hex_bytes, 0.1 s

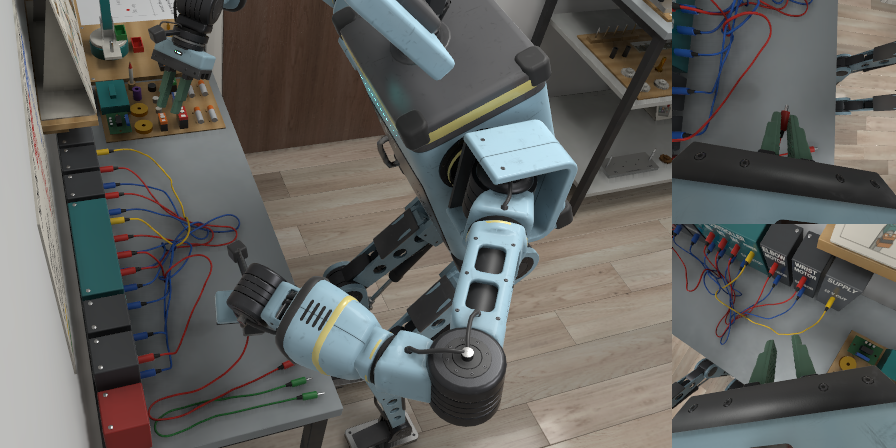R -216 928 1168, -24 86 -45, -88 0 48, 23. L -23 1009 733, -9 87 48, 98 0 19, 11. Base. Camera 1110, 9 72 69, 99 -13 0

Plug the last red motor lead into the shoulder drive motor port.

800800800800800800CB28477857FD8D3802660FF0800800800
